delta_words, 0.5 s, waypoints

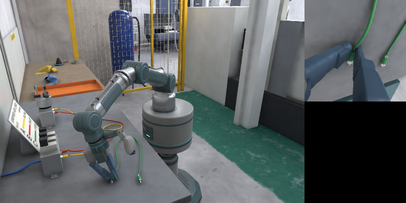R -156 604 720, 29 96 0, 95 -29 7, 10. Base. Camera 618, 0 38 93, 100 1 0

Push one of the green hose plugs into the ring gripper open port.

R left 43 up 69 away 66 tipnear 4 cw 7 tipleft 19 close 10
